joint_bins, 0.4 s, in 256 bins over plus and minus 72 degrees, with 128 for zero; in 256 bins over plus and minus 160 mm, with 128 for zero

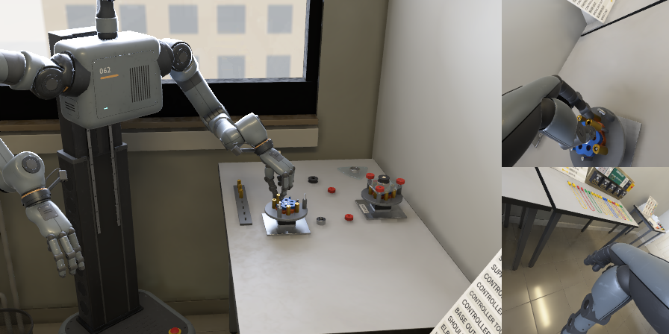R joints -10 116 -38 124 6 -14 102, 443 -406 158, 0 0 -100, 100 0 0, 96, tips 17 -13 122, 29 106 123, 6 107 125, -18 107 121. L joints 1 34 -24 119 2 -78 47, 522 262 124, 2 7 -100, -98 -22 -3, 1, tips 16 -33 123, 24 -58 125, 6 -44 70, -13 -41 62. Torso joints 740. Base. Camera 1541 -894 883, -64 65 -40, 71 71 1

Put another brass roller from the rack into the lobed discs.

128 128 128 128 128 128 128 255 128 128 128 128 128 128 128 128 128 128 128 128 127 128 127 126 125 130 129 1 129 128 128 128 128 128 128 128 128 128 128 127 128 128 128 128
